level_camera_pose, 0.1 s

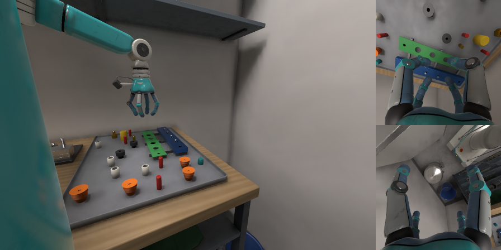R 401 69 7, 0 100 0, -64 0 77, 126, tips 0 -73 123, 72 0 123, 0 72 123, -72 0 123. L -166 97 538, 1 100 0, -100 1 0, 47, tips 0 32 122, 28 0 121, 0 -28 121, -28 0 121. Base. Head 50 15. Camera 1118, 0 26 97, 100 0 0
R600517252500600500436500577126t500500500i500500500m500500500r500500500 L459524385501600500400501500047t500500500i500500500m500500500r500500500 B500500500 E500500

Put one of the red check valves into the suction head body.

L454525391500600500401500516056t500502501i507500502m500493502r493500502
